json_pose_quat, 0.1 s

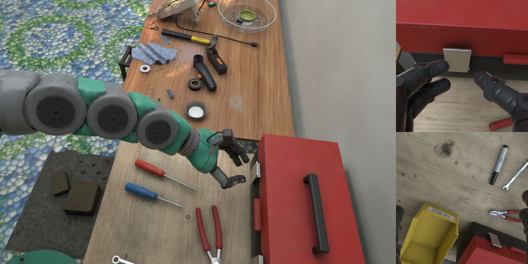R 416 -474 302, 0 0 -100, 35 94 0, 126, tips 0 -75 146, 12 74 147, -12 74 147. L 801 -300 120, 53 -58 -61, -74 -67 0, 26, tips 0 22 146, 12 -22 146, -12 -20 146. Camera 537 -393 654, 41 36 -84, 74 -67 7
{"right": {"position": [0.416, -0.474, 0.302], "rotation": [0.000, -0.178, -0.984, 0.000], "gripper": 0.126, "thumb": [0.000, -0.075, 0.146], "index": [0.012, 0.074, 0.147], "middle": [-0.012, 0.074, 0.147]}, "left": {"position": [0.801, -0.300, 0.120], "rotation": [0.176, 0.821, -0.364, 0.402], "gripper": 0.026, "thumb": [0.000, 0.022, 0.146], "index": [0.012, -0.022, 0.146], "middle": [-0.012, -0.020, 0.146]}}

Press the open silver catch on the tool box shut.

{"right": {"position": [0.416, -0.473, 0.302]}, "left": {"position": [0.778, -0.275, 0.139], "rotation": [0.177, 0.822, -0.366, 0.400], "gripper": 0.058, "thumb": [0.000, 0.040, 0.146], "index": [0.012, -0.039, 0.146], "middle": [-0.012, -0.039, 0.146]}}
